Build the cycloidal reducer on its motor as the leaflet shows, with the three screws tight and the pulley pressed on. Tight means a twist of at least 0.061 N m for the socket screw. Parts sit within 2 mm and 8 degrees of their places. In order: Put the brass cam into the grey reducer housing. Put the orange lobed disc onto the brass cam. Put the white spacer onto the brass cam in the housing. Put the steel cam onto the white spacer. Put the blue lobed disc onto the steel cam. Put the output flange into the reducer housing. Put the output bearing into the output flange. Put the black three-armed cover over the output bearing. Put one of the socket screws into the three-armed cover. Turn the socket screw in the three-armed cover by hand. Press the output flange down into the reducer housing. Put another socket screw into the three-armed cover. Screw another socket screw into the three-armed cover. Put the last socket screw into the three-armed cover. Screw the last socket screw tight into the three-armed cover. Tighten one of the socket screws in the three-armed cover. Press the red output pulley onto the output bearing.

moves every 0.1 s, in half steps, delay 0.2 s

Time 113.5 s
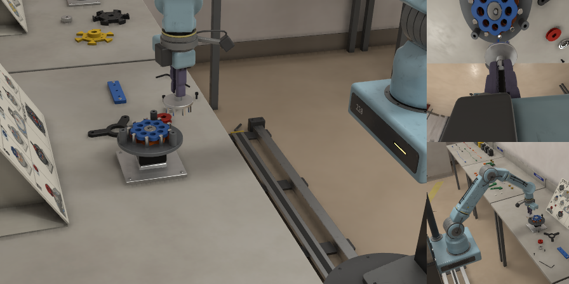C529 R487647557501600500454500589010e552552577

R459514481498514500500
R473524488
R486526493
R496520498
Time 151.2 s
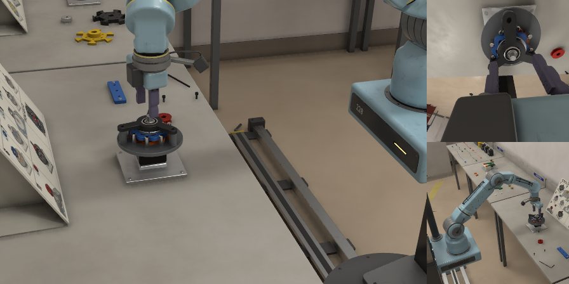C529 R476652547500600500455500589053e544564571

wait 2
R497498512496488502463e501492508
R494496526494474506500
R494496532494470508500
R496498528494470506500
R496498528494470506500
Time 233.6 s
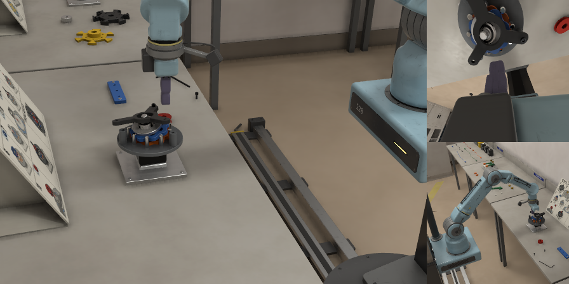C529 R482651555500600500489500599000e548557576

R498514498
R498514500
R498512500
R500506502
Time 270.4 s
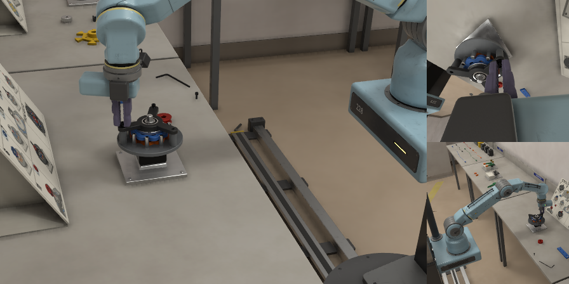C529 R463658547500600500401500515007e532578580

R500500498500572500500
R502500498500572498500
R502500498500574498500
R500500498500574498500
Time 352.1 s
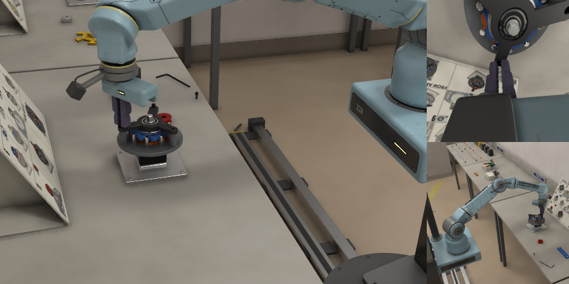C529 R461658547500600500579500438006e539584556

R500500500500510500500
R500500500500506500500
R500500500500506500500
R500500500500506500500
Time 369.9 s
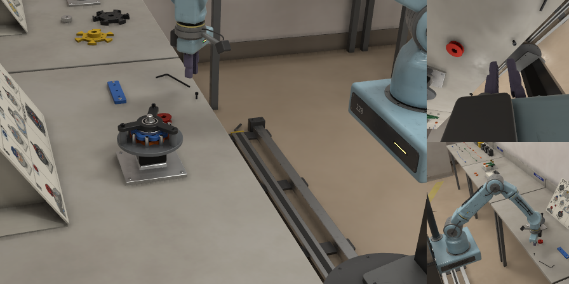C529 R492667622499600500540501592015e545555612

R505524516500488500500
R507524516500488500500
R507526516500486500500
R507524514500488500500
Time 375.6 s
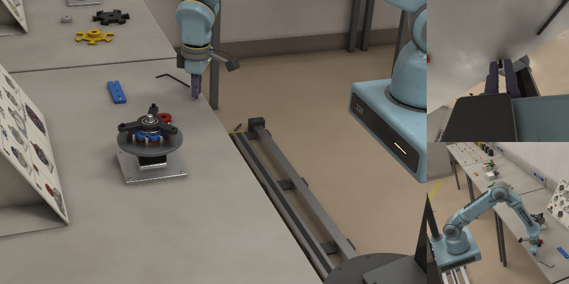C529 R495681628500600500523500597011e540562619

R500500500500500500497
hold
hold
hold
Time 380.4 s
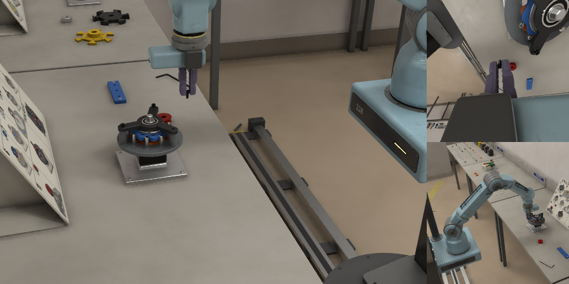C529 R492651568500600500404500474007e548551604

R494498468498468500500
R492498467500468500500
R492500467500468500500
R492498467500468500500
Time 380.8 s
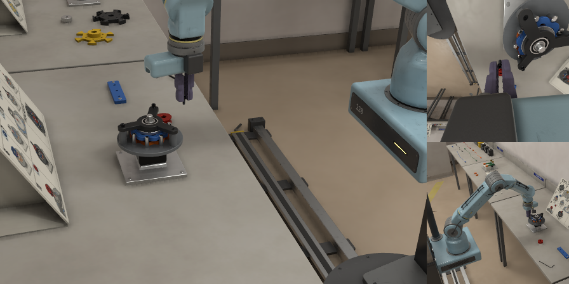C529 R491651560500600500415500448007e545555602

R492498467500468500500
R492498467500470500500
R490500471500472500500
R490504473500476500500
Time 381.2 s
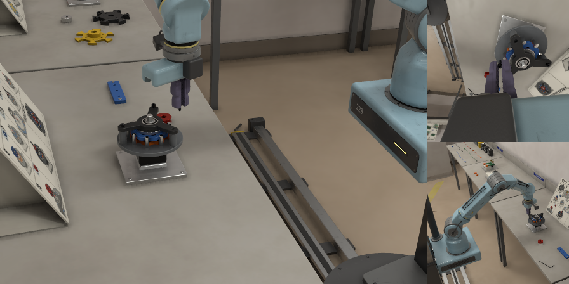C529 R489651554501600500428500431007e543557599

R490506471500478500500
R490508473500478500500
R493510484
R498510496
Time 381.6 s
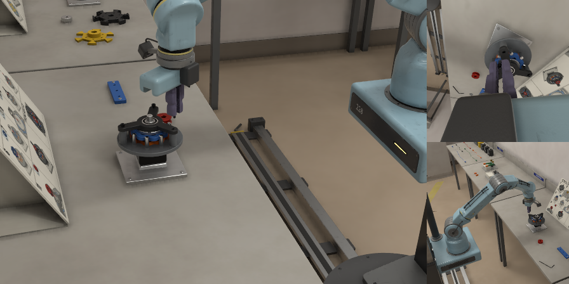C529 R487651547501600500442501419007e540561596

hold
hold
hold
R500506500
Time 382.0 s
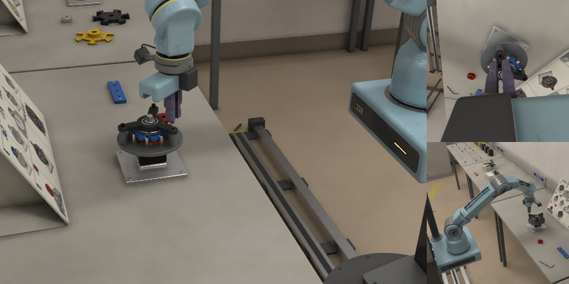C529 R486653546501600500445500417007e538563595

R500510500500498500500
hold
hold
hold
hold
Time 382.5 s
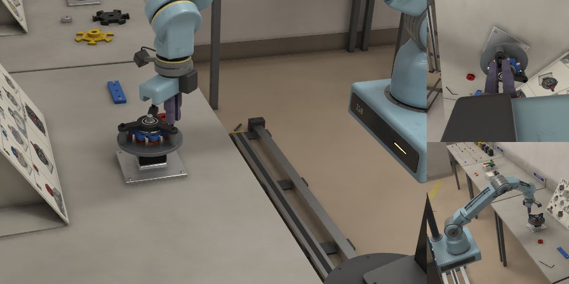C529 R486654546501600500445500416007e538563595

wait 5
R500502500
hold
R500502502
R500502502
hold
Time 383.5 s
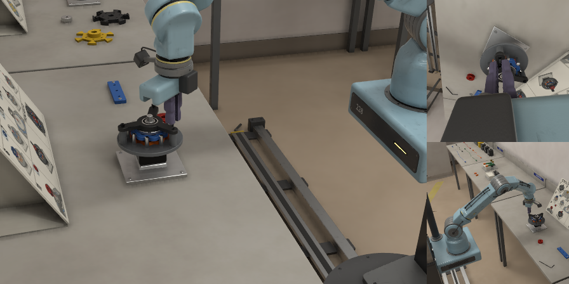C529 R486655546501600500445500416007e538563595

R500502500
R500502500
R500502500
R500504500
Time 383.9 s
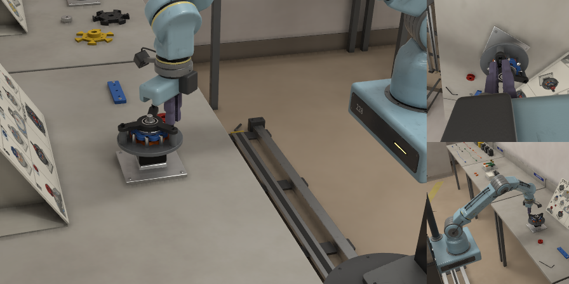C529 R486655546501600500445500416007e538564595

hold
R500502502
R500502502
R500504500
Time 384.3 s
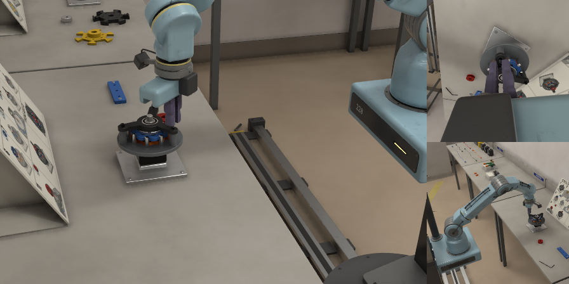C529 R486656546501600500445500416007e538564595

R500506500
R500500500
hold
hold
hold
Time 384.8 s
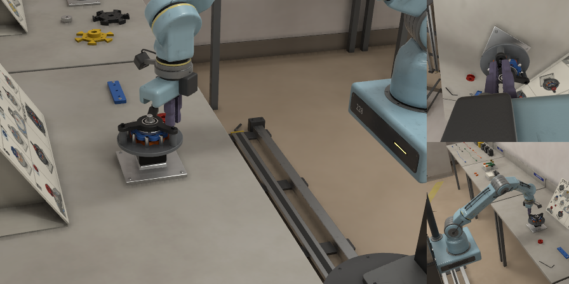C529 R486656547501600500445500416007e538564595

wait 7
R500500498
R500498496
hold
R500498498
R500500498
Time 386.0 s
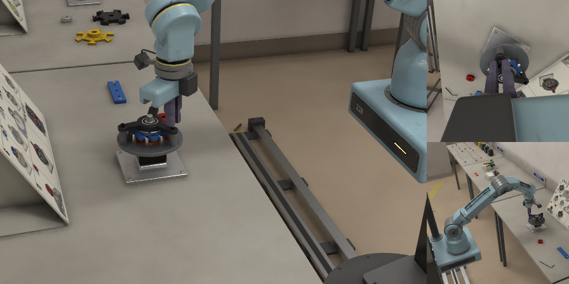C529 R486656546501600500445500416007e538564595

hold
hold
hold
hold
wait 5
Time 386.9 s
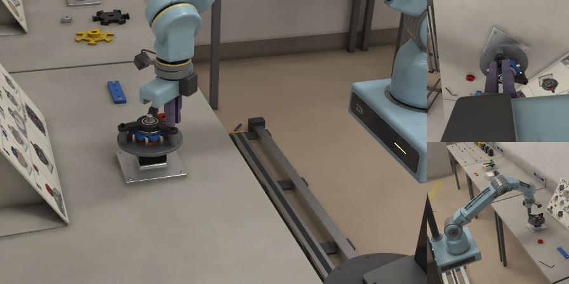C529 R486656546501600500445500416007e538564595

hold
R502502500
hold
R500502502
hold
R500502500
R500504498
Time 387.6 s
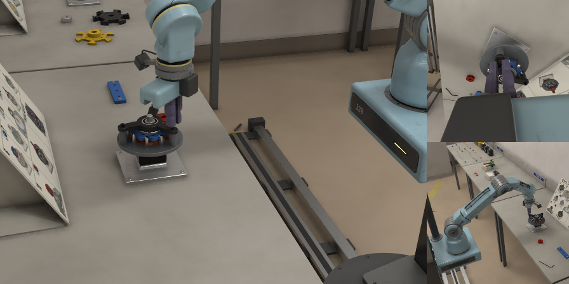C529 R486656546501600500445500416007e538564595

hold
R500502500
R500502500
hold
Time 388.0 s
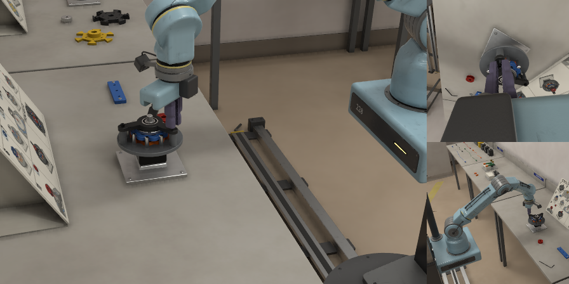C529 R486657546501600500445500416007e537564595

R500502500
R500502500
hold
R500502500
R500504500
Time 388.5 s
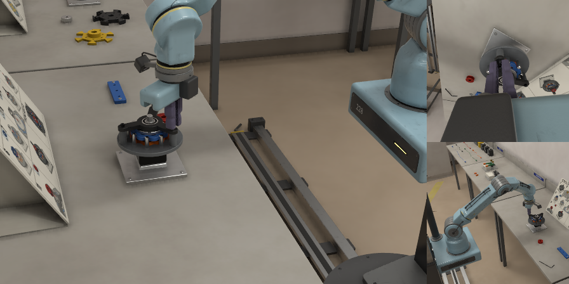C529 R486657546501600500445500416007e537565594

hold
R500502500
R500502500
hold
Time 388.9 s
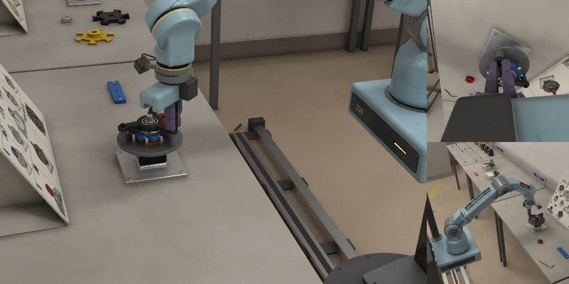C529 R486658546501600500445500416007e537565594

hold
hold
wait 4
R500502500500524500500
R500502498500548500500
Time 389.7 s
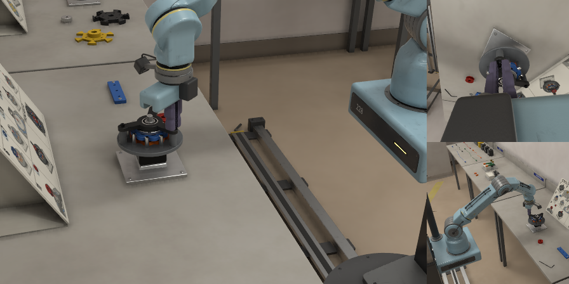C529 R486658546501600500445500416007e537565594

R500502498500554500500
R500502498500554500500
R500502498500554500500
R500502498500554500500
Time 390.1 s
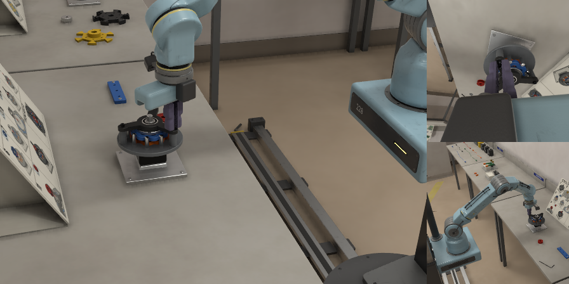C529 R486658546501600500421500439007e538564592

R500500498500554500500
R500500498500556500500
R500500498502556500500
R500500498502554500500
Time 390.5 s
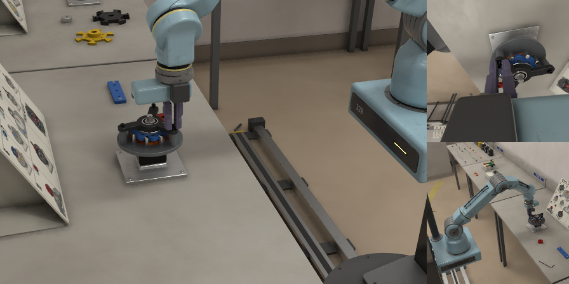C529 R486658545501600499404500471007e539563589

R500502498500552500500
R500502498500554500500
R500502498500554500500
R500502498500554500500
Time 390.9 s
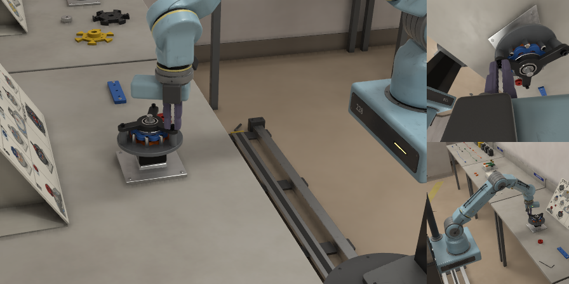C529 R486658545500600499401500513007e541561586

R500502498500554500500
R500502498500554500500
R500502500500554500500
R500502500500554500500
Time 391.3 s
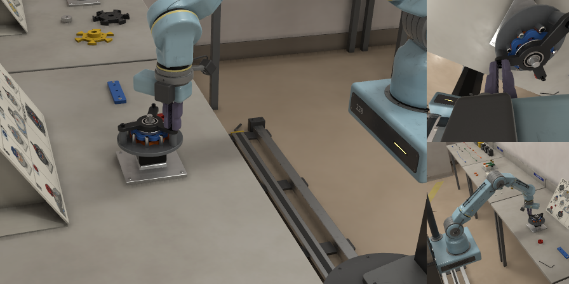C529 R486658545500600499417500556007e543560581

R498500500500554498500
R498500500500554498500
R498500500500554500500
R498502500502554500500
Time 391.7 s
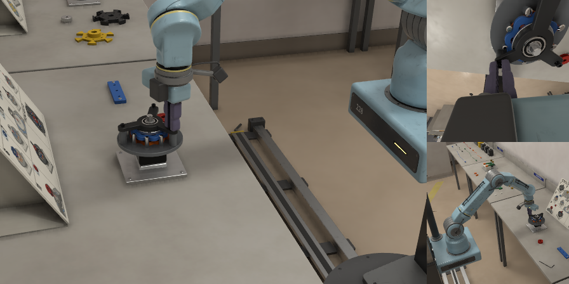C529 R486658545500600499443500582007e544560578

R498502500500554500500
R500502498500554500500
R500502498500554498500
R500502498500556498500
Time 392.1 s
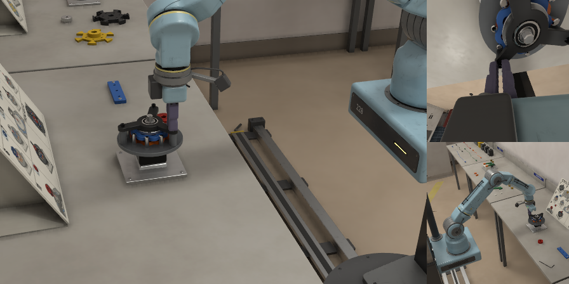C529 R486658545499600500481500598007e546560574

R500502500500554500500e503502488
R500502500500554500500
R500502500500554500500
R500500500500554500500
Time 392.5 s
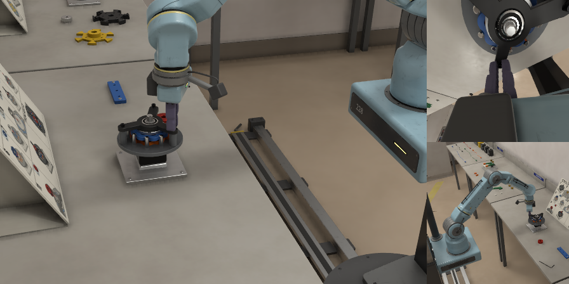C529 R485658545499600500523500597007e547560571

R500500500500552500500
R500500500500552500500
R500502500500554500500
R500502500500554500500
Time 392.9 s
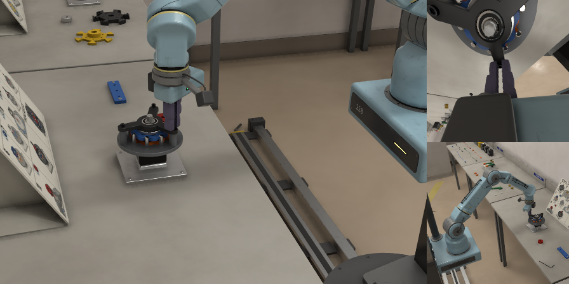C529 R485658545499600501560500580007e549560567

R500502500498554500500
R500502500498554500500
R500502500500554500500
R500502500500554500500
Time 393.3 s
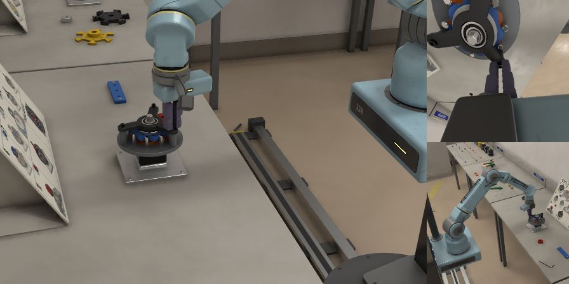C529 R485658545499600500588500548007e550561563

R500502500500554500500
R500502500500554500500
R500502500498554500500
R502502500498554500500
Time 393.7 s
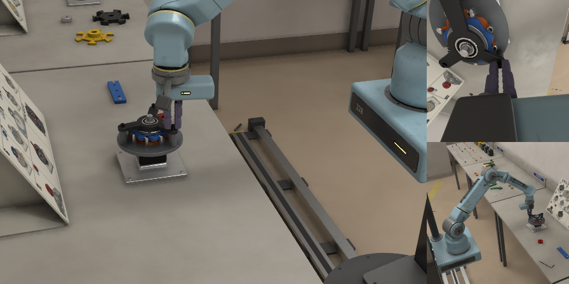C529 R485658545500600501600500508007e552562559

R502502500500554500500
R502502500500554500500
R502502500500554500500
R502502500500554500500
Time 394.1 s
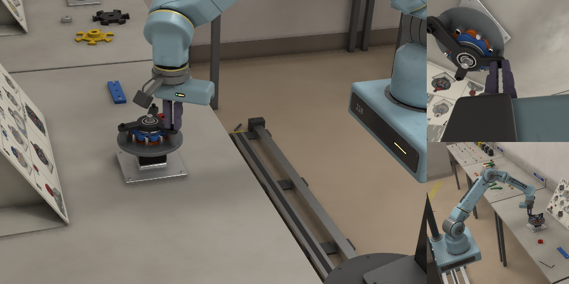C529 R485658546500600501594500467007e554564555

R502502500500554500500
R500502498500550500500
R500500498500532500500
hold
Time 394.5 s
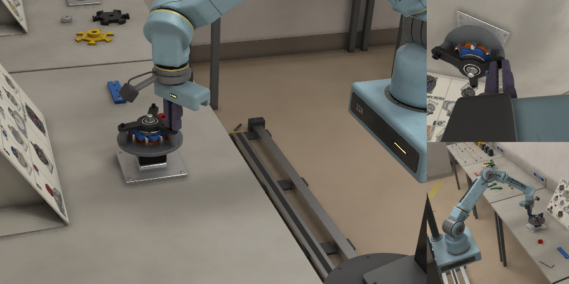C529 R485658546500600501573500432007e555565550

hold
hold
hold
hold
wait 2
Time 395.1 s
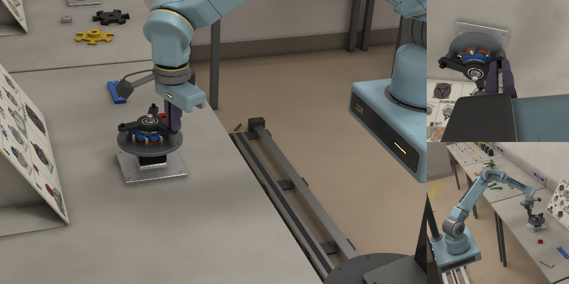C529 R485658546500600501562501422007e556566549

R500500500500500500500
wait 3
R500500500500500500508
hold
hold
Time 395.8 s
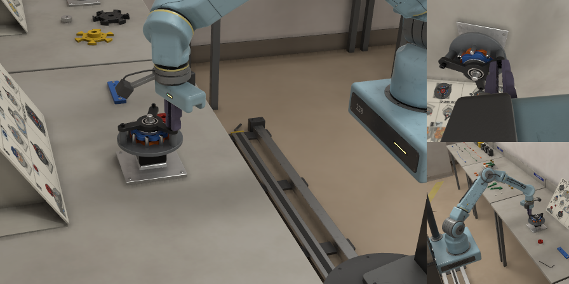C529 R485658546500600501562501421007e556566549

R500500500500498500500
R498500502498496500500
R496500502498476500500
R496500502500448500500
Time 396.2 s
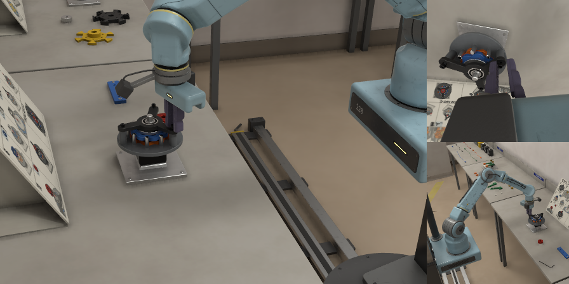C529 R485658546500600501562501422015e556566549

R496500498500432500500
R496500498500428500500
R498498496500428500500
R498498496500428500500
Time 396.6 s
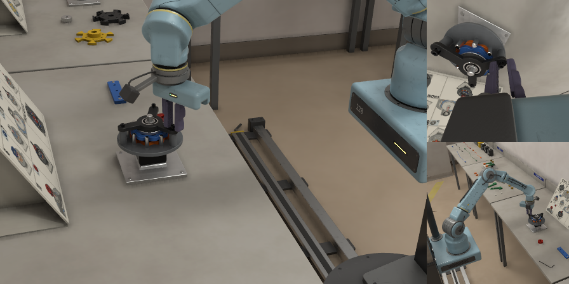C529 R484658546500600500588500453015e553564554

R498500496500428500500
R498502496500428500500
R500500496500426500500
R500500496500426500500
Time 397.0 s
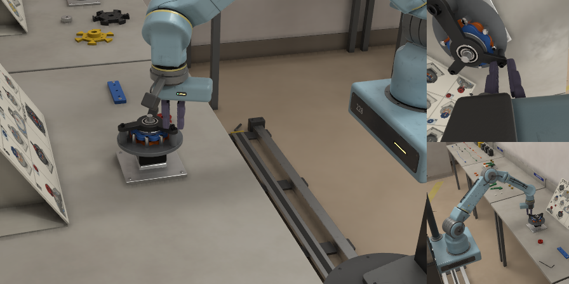C529 R484658545500600500600500499015e552563558

R500500496500428500500
R502500496500428500500
R502500496500428500500
R502500498500426500500
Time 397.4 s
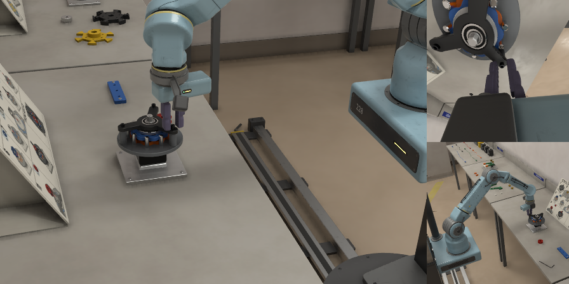C529 R484658544499600500581500558015e549561564

R502500498500428500500
R504498498500430500500
R504498498500428500500
R504500498500428500500
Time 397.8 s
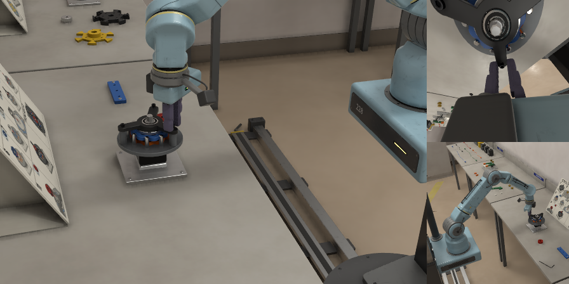C529 R485658544499600500538500593015e548560569

R504500498500428500500
R504500498500428500500
R504500500500428500500
R504502500500428500500
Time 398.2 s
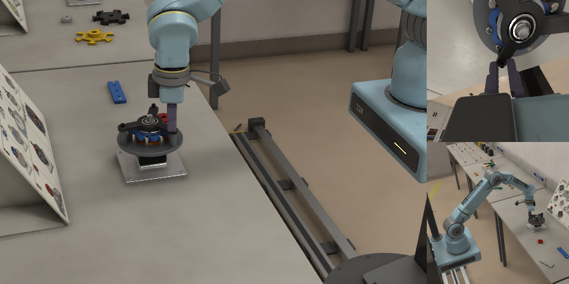C529 R486658544500600499490500600015e546560573

R504502502500428500500
R504500502500428500500
R504498502500428500500
R504500502500426500500
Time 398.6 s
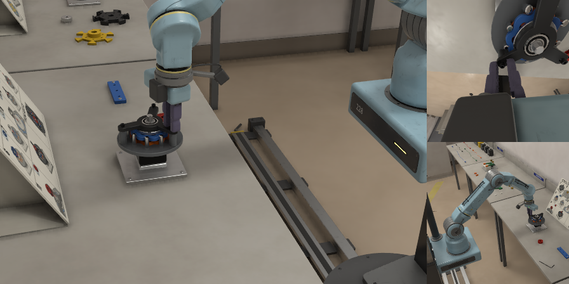C529 R486658544500600499439500579015e544560578

R502500502500428500500
R502500502500428500500
R502500504500428500500
R502502506500426500500
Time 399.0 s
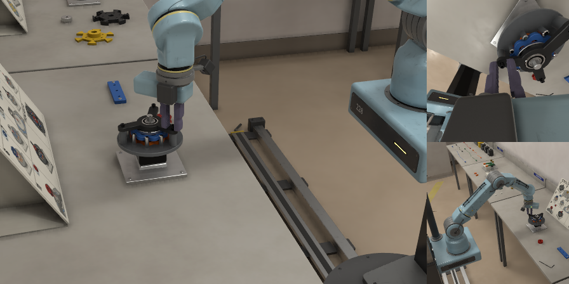C529 R487658544500600500406500535015e542561583

R500500506500426500500
R500500504498428500500
R500500504498428500500
R500500506500428500500
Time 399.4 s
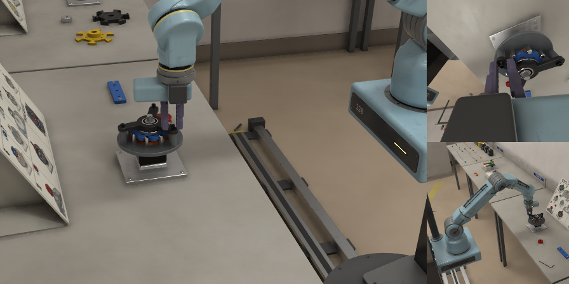C529 R487658545500600500404500473015e540562589

R498500504500428500500
R498500502500428500500
R496500504500426500500
R498500502500428500500e487514523
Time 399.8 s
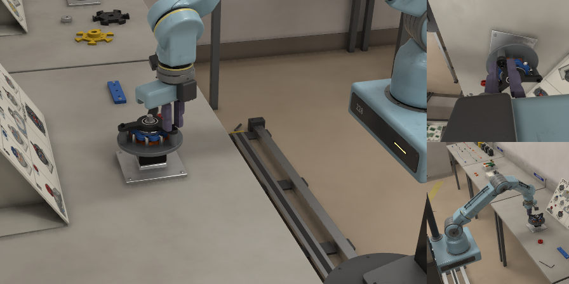C529 R487658546501600500428500431015e538563592

R498500500500452500500
R498502498500480500500
R498502496
R498500498500500500500
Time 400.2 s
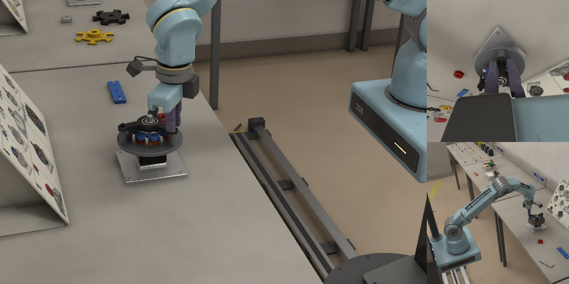C529 R486658547500600500469500405015e536565596

hold
hold
R500500500500500500492
hold
hold
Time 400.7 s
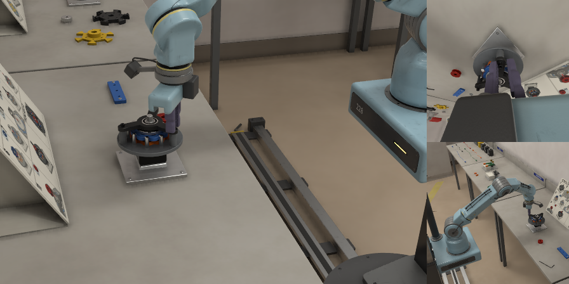C529 R486658546501600500471501404015e536566596

hold
hold
R500500500500500500497
hold
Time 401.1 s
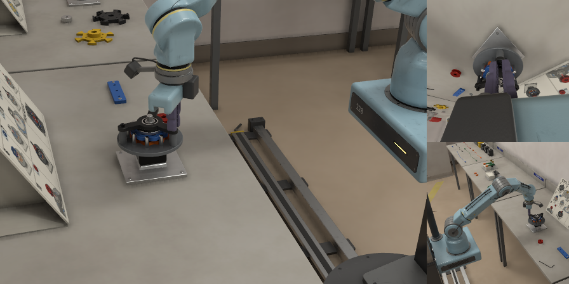C529 R486658546500600500471501404007e536566596

hold
R500500500500532500500
R502500500500562500500
R502500498500574500500
